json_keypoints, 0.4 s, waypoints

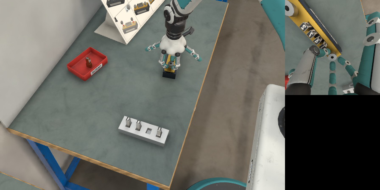R 484 -369 925, 0 0 -100, -9 100 0, 32, tips 0 -24 147, 112 -36 130, 14 19 147, -14 19 146, -113 -37 129. Base. Camera 305 443 1783, 21 -57 -80, -94 -35 0
{"arm": {"points": [484.4, -369.2, 1045.4, 486.5, -395.3, 925.5, 481.8, -343.7, 925.4], "thumb": [0.0, -23.9, 146.6], "index": [112.2, -36.2, 129.6], "middle": [14.0, 19.4, 146.8], "ring": [-14.0, 19.5, 146.5], "little": [-113.0, -37.0, 128.9]}, "base": [0.0, 0.0, 0.000]}

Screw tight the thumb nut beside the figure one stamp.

{"arm": {"points": [485.0, -368.8, 1043.5, 497.7, -391.6, 923.5, 471.3, -346.3, 923.6], "thumb": [0.0, -24.7, 146.5], "index": [112.2, -36.2, 129.5], "middle": [13.9, 19.4, 146.9], "ring": [-14.2, 20.5, 147.2], "little": [-113.2, -37.1, 128.8]}}
